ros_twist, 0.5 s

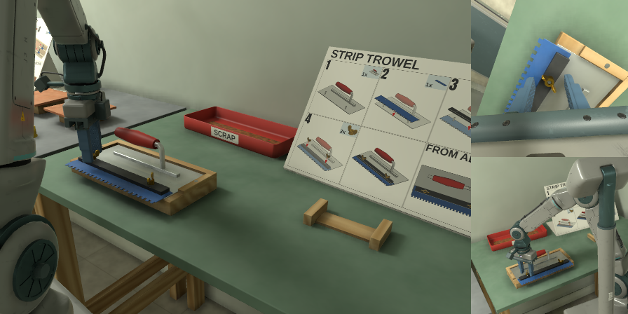R 360 310 62, 0 0 -100, 78 63 0, 42. Base. Camera -32 -436 396, 69 60 -40, 66 -75 1

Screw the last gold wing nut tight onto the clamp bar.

twist: {linear: {x: -0.003, y: 0.000, z: -0.003}, angular: {x: 0.00, y: 0.00, z: 1.77}}
gripper: {position: 0.042}
cmd_vel: {linear: {x: 0.000, y: 0.000}, angular: {z: 0.000}}
